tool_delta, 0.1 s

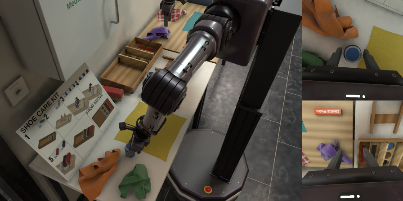R 96 828 1366, 0 100 1, -33 0 -94, 55. L -89 977 607, -41 91 7, 15 -1 99, 57. Base. Camera 1781, 0 74 67, 100 0 0

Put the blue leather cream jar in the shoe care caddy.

R500500500500500500500 L500500500500500500496 B500500500
